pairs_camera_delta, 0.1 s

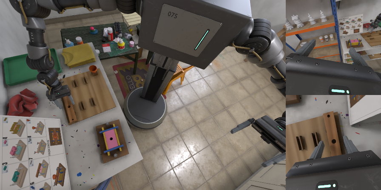R -471 59 794, 7 75 65, -88 35 -31, 63. L 359 171 434, -90 43 -3, -33 -64 69, 110. Camera 862, 14 -43 -89

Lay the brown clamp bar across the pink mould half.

R: position x=+0 y=-1 z=+0 rotation rx=+0.0 ry=+0.0 rz=+0.1 grip=+1 | L: position x=+0 y=+0 z=+0
